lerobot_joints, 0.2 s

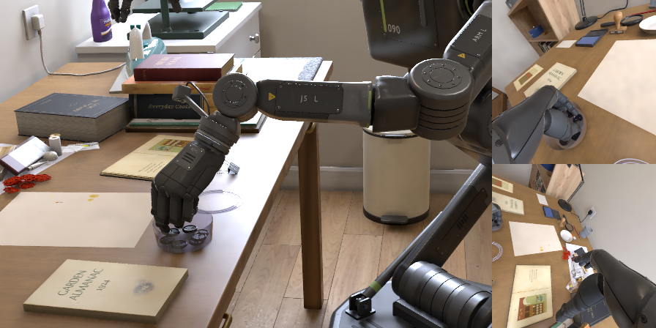R joints 103 49 -60 103 70 -98 47, 547 -236 1038, 0 0 -100, 100 0 0, 96, tips 15 -12 123, 21 106 124, 4 106 125, -13 107 122, -28 104 102. L joints 78 21 -68 66 40 -64 65, 713 116 772, 6 -21 -98, -97 -26 0, 3, tips 15 -33 124, 16 -60 126, 7 -44 74, -10 -40 66, -21 -39 60. Torso joints 180. Camera 1223 1179 1306, -49 -80 -35, -84 54 -6
{"right_j1.pos": 103.0, "right_j2.pos": 48.6, "right_j3.pos": -59.7, "right_j4.pos": 102.8, "right_j5.pos": 69.7, "right_j6.pos": -98.1, "right_j7.pos": 47.0, "right_grip.pos": 100, "right_thumb_x.pos": 14.9, "right_thumb_y.pos": -11.9, "right_thumb_z.pos": 123.1, "right_index_x.pos": 21.1, "right_index_y.pos": 105.6, "right_index_z.pos": 124.2, "right_middle_x.pos": 3.9, "right_middle_y.pos": 106.2, "right_middle_z.pos": 125.3, "right_ring_x.pos": -12.6, "right_ring_y.pos": 106.7, "right_ring_z.pos": 121.6, "right_little_x.pos": -28.2, "right_little_y.pos": 104.3, "right_little_z.pos": 102.2, "left_j1.pos": 78.4, "left_j2.pos": 21.5, "left_j3.pos": -67.8, "left_j4.pos": 66.4, "left_j5.pos": 40.2, "left_j6.pos": -64.4, "left_j7.pos": 64.6, "left_grip.pos": 4, "left_thumb_x.pos": 14.8, "left_thumb_y.pos": -33.2, "left_thumb_z.pos": 124.3, "left_index_x.pos": 15.7, "left_index_y.pos": -59.8, "left_index_z.pos": 125.5, "left_middle_x.pos": 6.6, "left_middle_y.pos": -43.6, "left_middle_z.pos": 73.9, "left_ring_x.pos": -9.6, "left_ring_y.pos": -40.5, "left_ring_z.pos": 66.0, "left_little_x.pos": -21.0, "left_little_y.pos": -38.8, "left_little_z.pos": 60.0, "t1.pos": 180.0}

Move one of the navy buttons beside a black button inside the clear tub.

{"right_j1.pos": 103.0, "right_j2.pos": 48.5, "right_j3.pos": -59.7, "right_j4.pos": 102.7, "right_j5.pos": 69.7, "right_j6.pos": -98.1, "right_j7.pos": 46.9, "right_grip.pos": 100, "right_thumb_x.pos": 14.9, "right_thumb_y.pos": -11.9, "right_thumb_z.pos": 123.1, "right_index_x.pos": 21.1, "right_index_y.pos": 105.6, "right_index_z.pos": 124.2, "right_middle_x.pos": 3.9, "right_middle_y.pos": 106.2, "right_middle_z.pos": 125.3, "right_ring_x.pos": -12.6, "right_ring_y.pos": 106.7, "right_ring_z.pos": 121.6, "right_little_x.pos": -28.2, "right_little_y.pos": 104.3, "right_little_z.pos": 102.2, "left_j1.pos": 78.3, "left_j2.pos": 21.4, "left_j3.pos": -67.8, "left_j4.pos": 66.2, "left_j5.pos": 40.2, "left_j6.pos": -64.4, "left_j7.pos": 64.6, "left_grip.pos": 3, "left_thumb_x.pos": 14.8, "left_thumb_y.pos": -35.6, "left_thumb_z.pos": 124.4, "left_index_x.pos": 15.2, "left_index_y.pos": -58.3, "left_index_z.pos": 125.4, "left_middle_x.pos": 6.5, "left_middle_y.pos": -43.6, "left_middle_z.pos": 74.0, "left_ring_x.pos": -9.7, "left_ring_y.pos": -39.9, "left_ring_z.pos": 65.7, "left_little_x.pos": -20.7, "left_little_y.pos": -38.8, "left_little_z.pos": 60.0, "t1.pos": 179.9}
